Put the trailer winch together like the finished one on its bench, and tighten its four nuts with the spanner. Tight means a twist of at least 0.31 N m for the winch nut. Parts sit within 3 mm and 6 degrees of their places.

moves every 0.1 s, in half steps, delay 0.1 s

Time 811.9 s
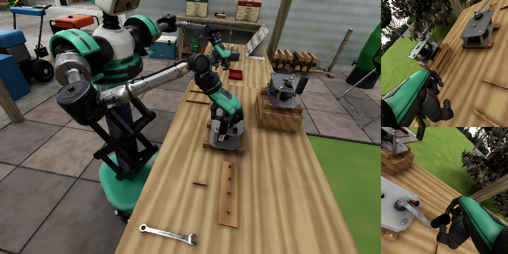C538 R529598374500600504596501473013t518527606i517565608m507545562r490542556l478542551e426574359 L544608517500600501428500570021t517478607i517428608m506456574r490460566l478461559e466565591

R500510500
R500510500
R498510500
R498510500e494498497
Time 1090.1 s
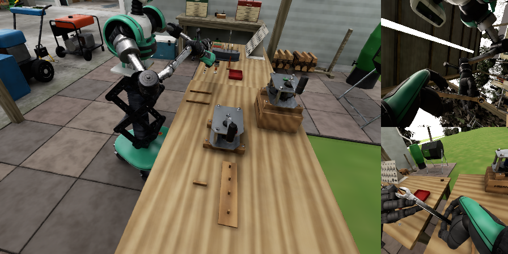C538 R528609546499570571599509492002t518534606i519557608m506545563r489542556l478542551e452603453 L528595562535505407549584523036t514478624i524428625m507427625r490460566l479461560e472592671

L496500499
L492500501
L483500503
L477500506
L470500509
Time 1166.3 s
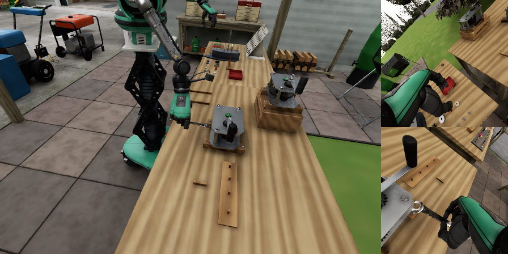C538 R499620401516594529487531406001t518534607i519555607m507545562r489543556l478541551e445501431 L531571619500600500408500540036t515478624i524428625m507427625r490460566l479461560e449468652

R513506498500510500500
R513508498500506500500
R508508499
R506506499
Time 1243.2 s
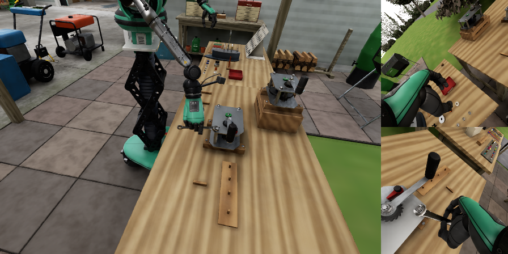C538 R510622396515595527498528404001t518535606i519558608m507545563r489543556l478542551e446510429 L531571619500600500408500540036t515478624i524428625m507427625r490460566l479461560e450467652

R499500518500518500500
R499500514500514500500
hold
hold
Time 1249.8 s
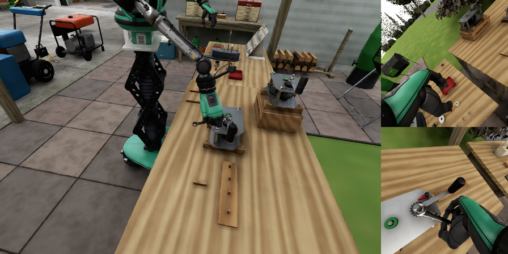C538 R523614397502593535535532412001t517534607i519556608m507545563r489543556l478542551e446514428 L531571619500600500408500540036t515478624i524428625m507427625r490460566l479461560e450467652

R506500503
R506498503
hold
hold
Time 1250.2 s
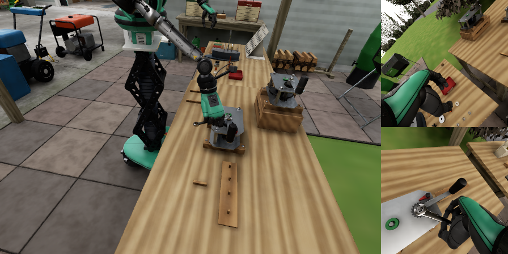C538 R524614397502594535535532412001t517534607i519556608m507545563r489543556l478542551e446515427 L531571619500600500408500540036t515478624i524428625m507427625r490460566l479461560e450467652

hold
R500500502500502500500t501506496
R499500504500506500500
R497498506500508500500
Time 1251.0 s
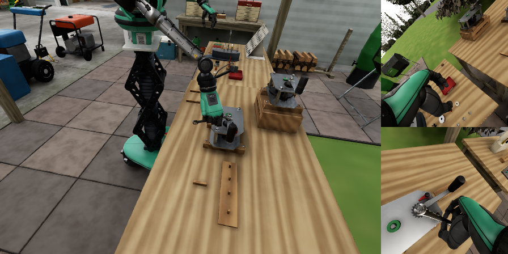C538 R523614399506593535527532409001t517534606i519556608m507545563r489543556l478542551e446513428 L531571619500600500408500540036t515478624i524428625m507427625r490460566l479461560e450467652

R499498508500510500500
R499498508500510500500
R499500508500510500500
R499500506500508500500
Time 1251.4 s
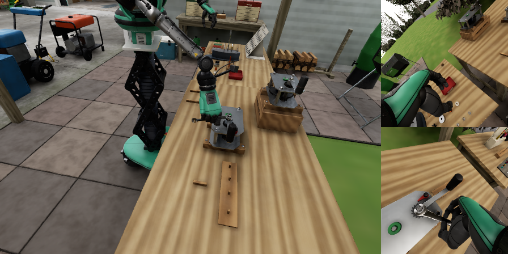C538 R523613400508593535521532408001t517534606i519556608m507545563r489543556l478542551e447513428 L531571619500600500408500540036t515478624i524428625m507427625r490460566l479461560e450467652

hold
hold
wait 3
R499500504500504500500
R499500508500510500500
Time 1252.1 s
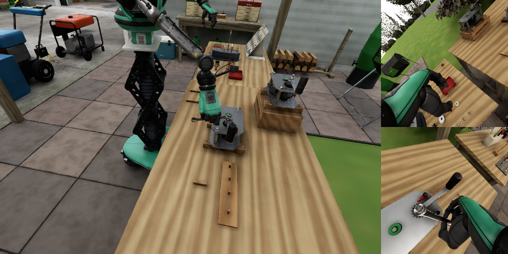C538 R523614401509593534518532407001t517534606i519556608m507545563r489543556l478542551e447512428 L531571619500600500408500540036t515478624i524428625m507427625r490460566l479461560e450467652

R498498510500514500500e506490503
R498498510500514500500
R498498510500514500500
R500498510500516500500t502506497
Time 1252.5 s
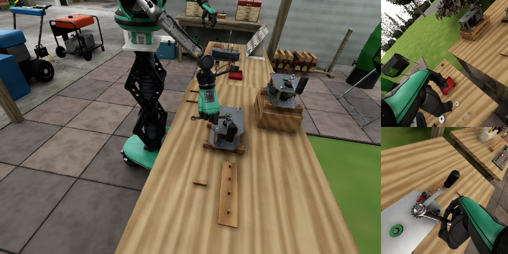C538 R523614402512593533509532406001t517534606i519556608m507545563r489543556l478542551e447511428 L531571619500600500408500540036t515478624i524428625m507427625r490460566l479461560e450467652

R500500512500516500500
R498500510500516500500
R498500510500514500500
R500500510500514500500
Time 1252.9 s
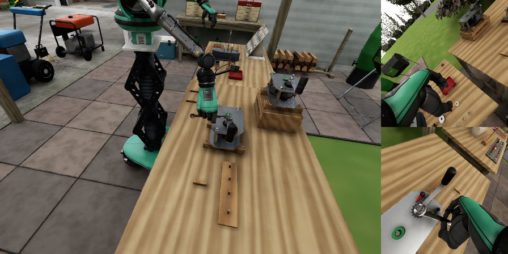C538 R523614404516593532500532405001t517534606i519556608m507545563r489543556l478542551e448511428 L531571619500600500408500540036t515478624i524428625m507427625r490460566l479461560e450467652

R500500510500514500500
R500498510500516500500
R500498512500516500500
R500500512500516500500
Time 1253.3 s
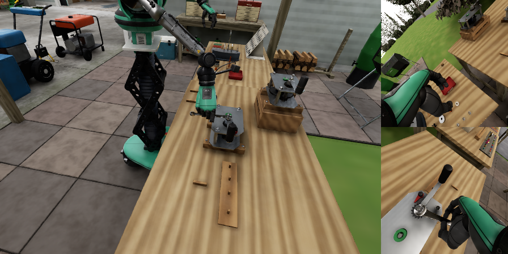C538 R523614406519593530490532406001t517534606i519556608m507545563r489543556l478542551e448511428 L531571619500600500408500540036t515478624i524428625m507427625r490460566l479461560e450467652

R501500508500512502500
hold
hold
hold
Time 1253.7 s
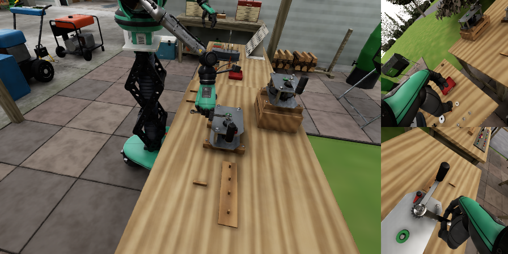C538 R523614407521594528482532407001t518534606i519557608m507545563r489543556l478542551e448512428 L531571619500600500408500540036t515478624i524428625m507427625r490460566l479461560e450467652

hold
hold
R502498502500504500500
R501498506500510500500
R502500511500516500500
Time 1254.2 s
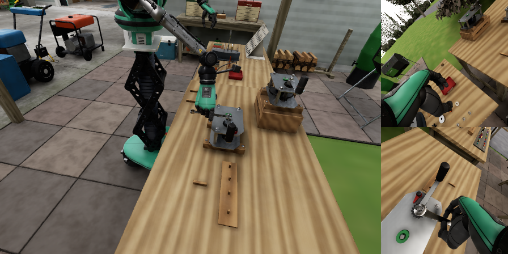C538 R523614407521594528481532407001t517534606i519557608m507545563r489543556l478542551e448512428 L531571619500600500408500540036t515478624i524428625m507427625r490460566l479461560e450467652

R502500513500518500500
R502500513500516500500
R504498513500516500500
R504500513500516500500
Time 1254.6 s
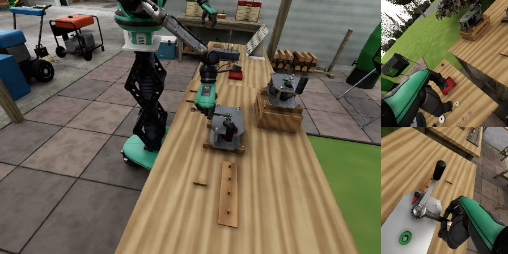C538 R523614410524594525470532410001t517534606i519557608m507545563r489543556l478542551e448514428 L531571619500600500408500540036t515478624i524428625m507427625r490460566l479461560e450467652

R504498513500518500500
R504498513500518500500
R504500511500518500500
R504500511500516500500
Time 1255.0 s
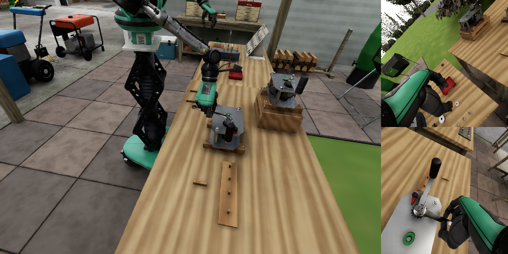C538 R524614412528594522459532415001t518534606i519557608m507545563r489543556l478542551e449517427 L531571619500600500408500540036t515478624i524428625m507427625r490460566l479461560e450467652

R506500511500516500500
R506498511500516500500
R506500509500518500500
R506498509500518500500
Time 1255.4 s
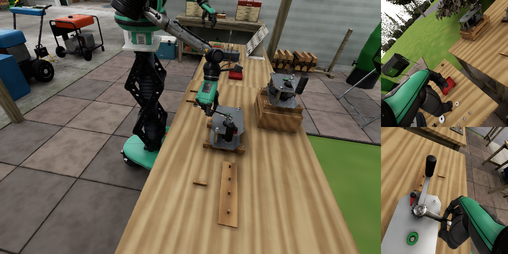C538 R525614414530594519449532420001t518535606i519557608m507545563r489543556l478542551e449522427 L531571619500600500408500540036t515478624i524428625m507427625r490460566l479461560e450467652

R506498509500516500500
R506498509500516500500
R508500510500516500500
R508500512500518500500
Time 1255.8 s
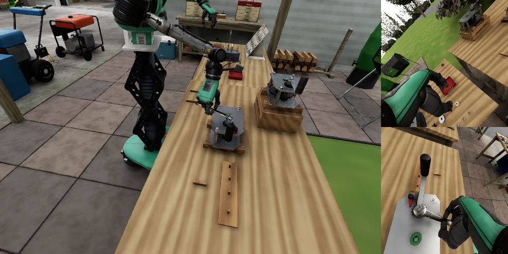C538 R526613415532594515439532427001t518535606i519557608m507545563r489543556l478542551e449527427 L531571619500600500408500540036t515478624i524428625m507427625r490460566l479461560e450467652

R508500510498518500500
R508500510500518500500
R508500510500516500500
R508500510500516500500
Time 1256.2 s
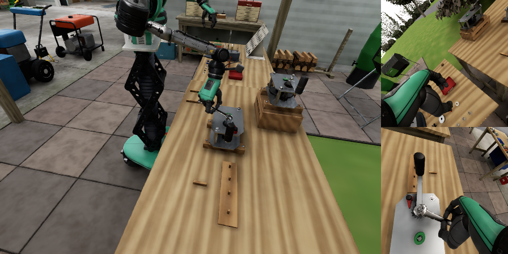C538 R528614417534594511432532434001t518535606i519557608m507545563r489543556l478542551e449533427 L531571619500600500408500540036t515478624i524428625m507427625r490460566l479461560e450467652

R510500510500516500500
R509500508500514500500
hold
hold
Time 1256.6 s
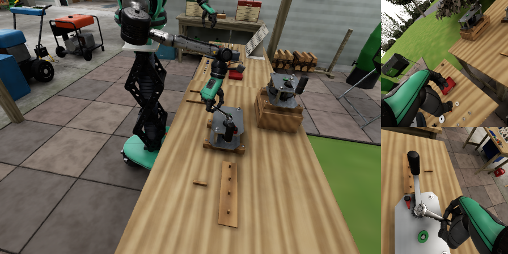C538 R529614419535594508425532443001t518535606i519557608m507545563r489543556l478542551e450540428 L531571619500600500408500540036t515478624i524428625m507427625r490460566l479461560e450467652

hold
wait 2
R500500500500496500500
R498500498500492500500
R497500495500490500500
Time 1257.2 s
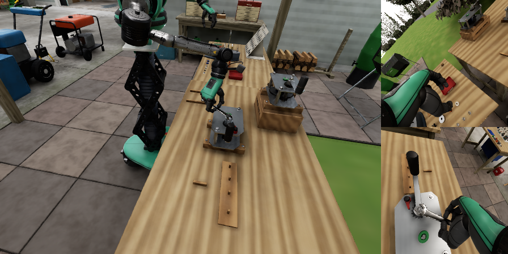C538 R529614419535593508425532442001t518535606i519557608m507545563r489543556l478542551e450539428 L531571619500600500408500540036t515478624i524428625m507427625r490460566l479461560e450467652

R497498495500492500500
R496498499
R497498504500498500500
R495500507
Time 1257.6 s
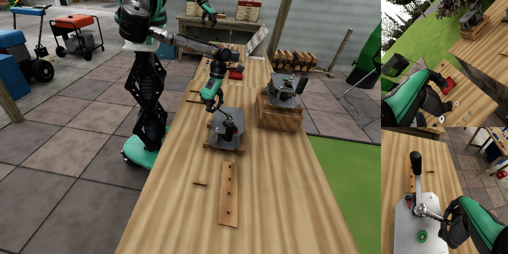C538 R529613418534593509428532439001t518534606i519557608m507545563r489543556l478542551e450537428 L531571619500600500408500540036t515478624i524428625m507427625r490460566l479461560e450467652

R494500509
R494498509
R494498509
R494496511
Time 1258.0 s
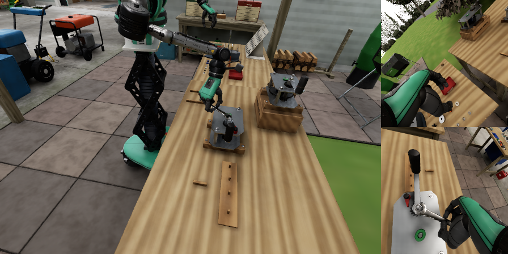C538 R528614420534593509428533438001t518534606i519557608m507545563r489543556l478542551e449535427 L531571619500600500408500540036t515478624i524428625m507427625r490460566l479461560e450467652

R494496511
hold
hold
hold
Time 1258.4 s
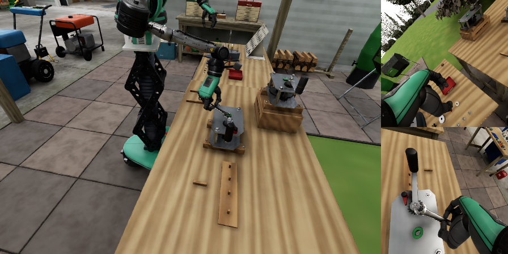C538 R527613422534593509428532438001t518534606i519557608m507545563r489543556l478542551e449533427 L531571619500600500408500540036t515478624i524428625m507427625r490460566l479461560e450467652

R498500500500496500500
R494500499500492500500
R491498496500486500500
R487496492500480500500
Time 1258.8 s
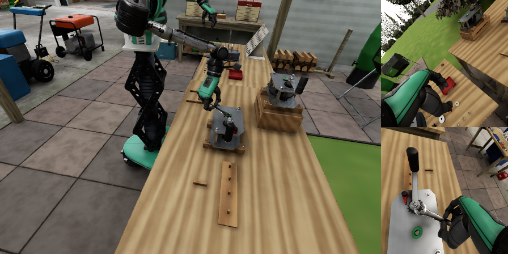C538 R526613421534594510430532437001t518534606i519557608m507545563r489543556l478542551e449531427 L531571619500600500408500540036t515478624i524428625m507427625r490460566l479461560e450467652

R484498487500472500500e504424503
R481498480500466500500
R482498476500462500500
R483498472500460500500
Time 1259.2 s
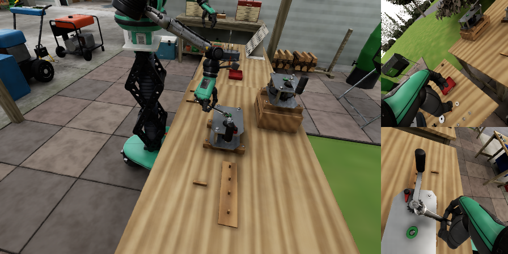C538 R523613419532593516443532425001t518534607i519557608m507545563r489543556l478542551e449517427 L531571619500600500408500540036t515478624i524428625m507427625r490460566l479461560e450467652

R485498471500460500500
R487498469500460500500
R489498470500462500500
R492498468500462500500
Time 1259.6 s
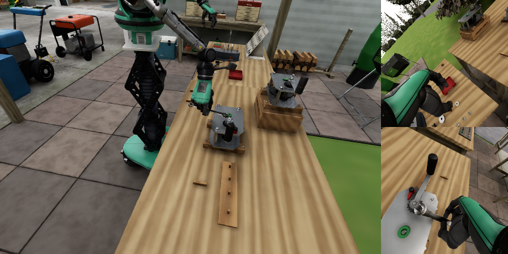C538 R520613413525593525470533410001t518534607i519557608m507545563r489543556l478542551e448507429 L531571619500600500408500540036t515478624i524428625m507427625r490460566l479461560e450467652

R494498468500460500500
R496498469500460500500
R498498467500462500500
R500498467498464500500
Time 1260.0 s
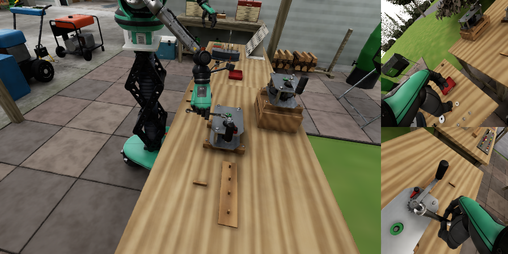C538 R518613408518593531492533406001t518534607i519557608m507545563r489543556l478542551e447505430 L531571619500600500408500540036t515478624i524428625m507427625r490460566l479461560e450467652

R501500474500468500500
R504500480500474500500
R504500487500482500500
R503500492498490500500
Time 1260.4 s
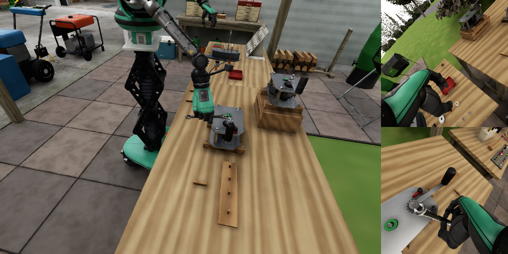C538 R518613402510593534514533407001t518534607i519557608m507545563r489543556l478542551e446506429 L531571619500600500408500540036t515478624i524428625m507427625r490460566l479461560e450467652

hold
R500500500500498500500
hold
hold
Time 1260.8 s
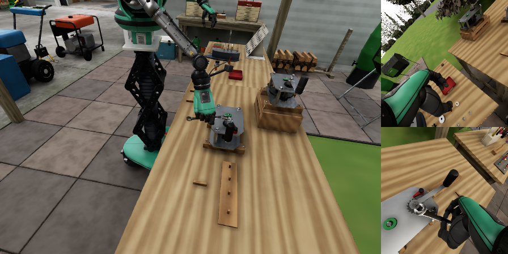C538 R518614401508593535519533407001t518534607i519557608m507545563r489543556l478542551e446507429 L531571619500600500408500540036t515478624i524428625m507427625r490460566l479461560e450467652

R502498498
hold
R504498499502498498500
R504500499504498499500
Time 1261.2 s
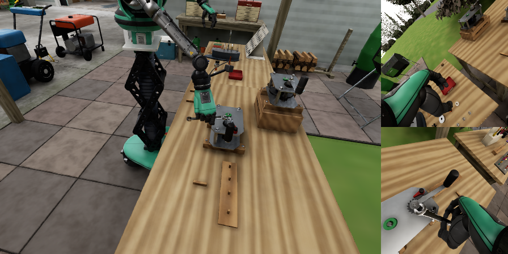C538 R519613401508593535519533407001t518534607i519557608m507545563r489543556l478542551e446508429 L531571619500600500408500540036t515478624i524428625m507427625r490460566l479461560e450467652

R504500499
R504500499502498500500
R506498499502498500500
hold
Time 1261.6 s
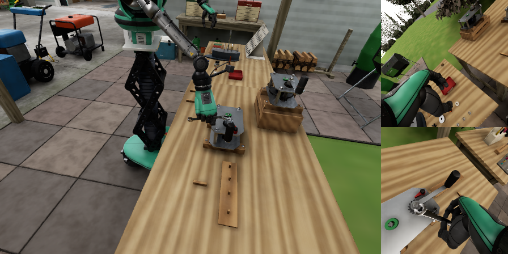C538 R520614401508593537520534408001t518534607i519557608m507545563r489543556l478542551e446509429 L531571619500600500408500540036t515478624i524428625m507427625r490460566l479461560e450467652

R504500501
R504500501
R504500501
R506500501
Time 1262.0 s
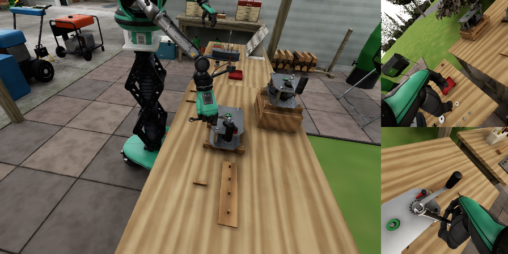C538 R521614401508592537521535409001t518534607i519557608m507545563r489543556l478542551e446510428 L531571619500600500408500540036t515478624i524428625m507427625r490460566l479461560e450467652

R506500499
R506500499
hold
R504498501
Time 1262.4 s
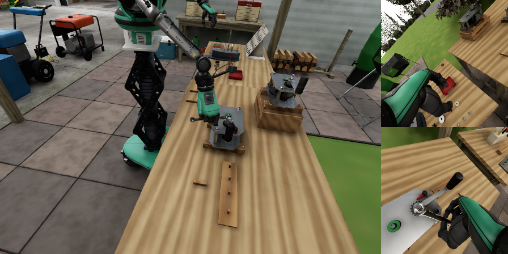C538 R522614400508592537521535409001t518534607i519557608m507545563r489543556l478542551e447512428 L531571619500600500408500540036t515478624i524428625m507427625r490460566l479461560e450467652

R504498501
R506498501
hold
R504498501
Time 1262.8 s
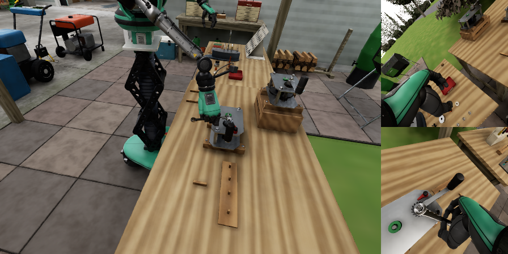C538 R523614401508592537521535409001t518534607i519557608m507545563r489543556l478542551e447512428 L531571619500600500408500540036t515478624i524428625m507427625r490460566l479461560e450467652

R502500500
hold
hold
R500498500500502500500
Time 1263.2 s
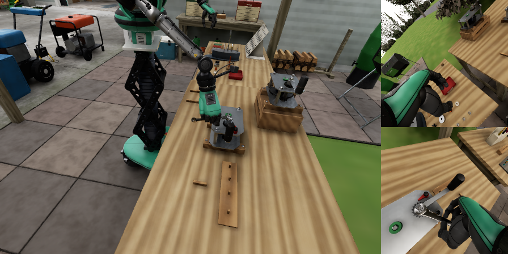C538 R523614400508592537521535409001t518534607i519557608m507545563r489543556l478542551e447513428 L531571619500600500408500540036t515478624i524428625m507427625r490460566l479461560e450467652

R499498504500508500500
R498498510500514500500
R497498514500518500500
R498498512500518500500
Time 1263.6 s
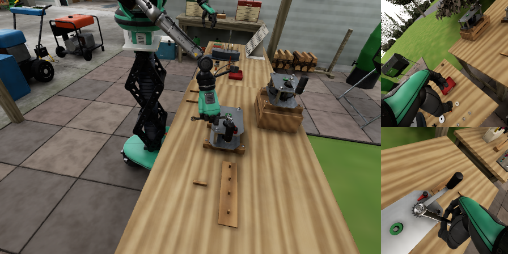C538 R523614402511592536513535407001t518535606i519557608m507545563r489543556l478542551e447512428 L531571619500600500408500540036t515478624i524428625m507427625r490460566l479461560e450467652

R498500512500518500500
R499500514500518500500
R499500516500518500500
R499498516500518500500
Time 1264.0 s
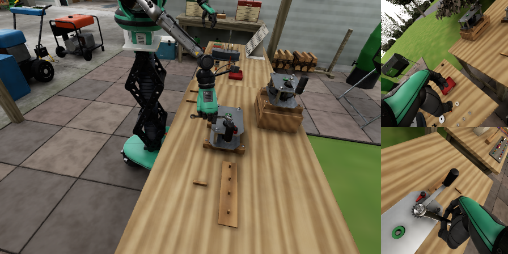C538 R523614404516592535501535406001t518535606i519557608m507545563r489543556l478542551e447511428 L531571619500600500408500540036t515478624i524428625m507427625r490460566l479461560e450467652

R499498514500518500500
R501500514500520500500
R501500514500518500500
R501500514500518500500
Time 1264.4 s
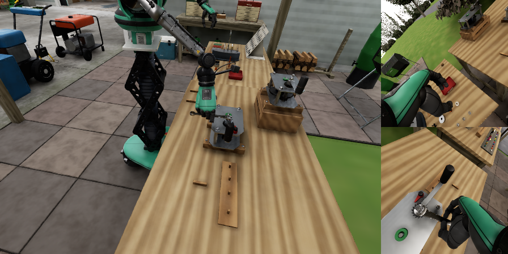C538 R523614406520592532489535407001t518535606i519557608m507545563r489543556l478542551e447511428 L531571619500600500408500540036t515478624i524428625m507427625r490460566l479461560e450467652

R501498514500518500500e506500501
R503498517500518500500
R503498515500518500500
R503498515502518500500
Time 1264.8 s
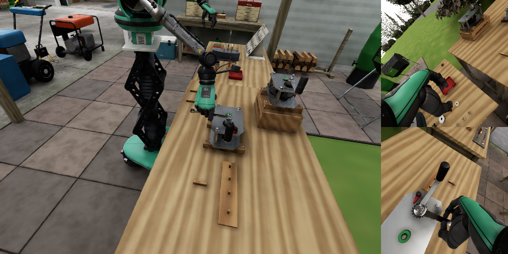C538 R523614408524593529478535409001t518535606i519557608m507545563r489543556l478542551e448511428 L531571619500600500408500540036t515478624i524428625m507427625r490460566l479461560e450467652

R503500515502518500500
R505500515500518500500
R505500515500518500500
R505500515500520500500
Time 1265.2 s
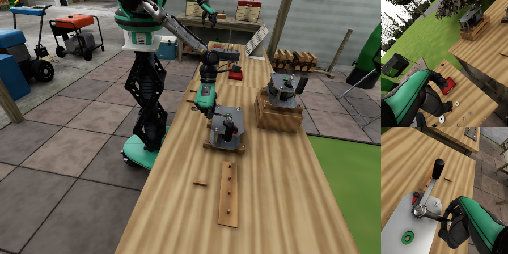C538 R524614410528592526466535413001t518535606i519557608m507545563r489543556l478542551e448513428 L531571619500600500408500540036t515478624i524428625m507427625r490460566l479461560e450467652

R505500515500520500500
R507500516500518500500
R507500516500518500500t500501500m500500501
R507498516500518500500t499499501r500499501l501500501
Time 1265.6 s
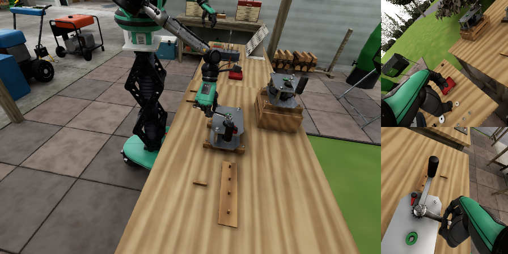C538 R525614413531592522454535418000t519540604i519557608m507545563r489543556l478542551e449516428 L531571619500600500408500540036t515478624i524428625m507427625r490460566l479461560e450467652

R507500516502518500500m500499502
R508500514502518500500r500499502l501499501
R510500514500518500500
R510498514500518500500m500500501
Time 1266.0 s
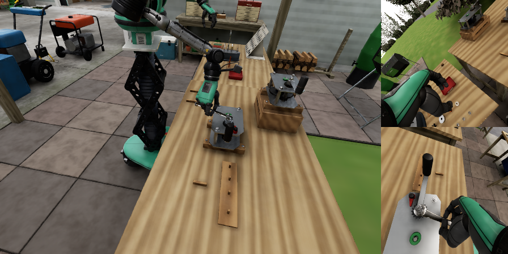C538 R526614415534592518443535426000t518539604i519557608m507544565r490542558l479541552e449522427 L531571619500600500408500540036t515478624i524428625m507427625r490460566l479461560e450467652

R510500514500518500500
R510500514500518500500
R510500514500518500500
R512498514500518500500
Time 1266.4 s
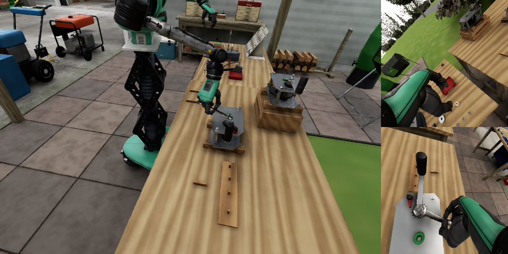C538 R527614417536592513435535433000t518539604i519557608m507544565r490542558l479541552e449528427 L531571619500600500408500540036t515478624i524428625m507427625r490460566l479461560e450467652

R512498512500518500500
R512498512500518500500
R512500512500518500500
R512500512500518500500e506548509
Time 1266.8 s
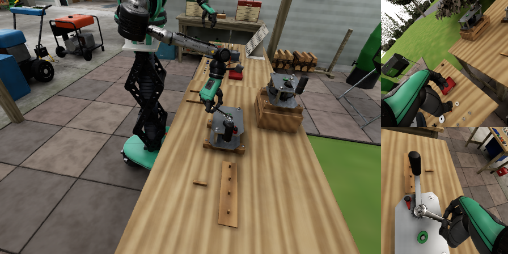C538 R529614418537593509426535442000t518539604i519557608m507544565r490542558l479541552e449536427 L530571619500600500408500540036t515478624i524428625m507427625r490460566l479461560e450467652

R512500510500518498500
R512500510500518500500
R511500508500512500500
hold
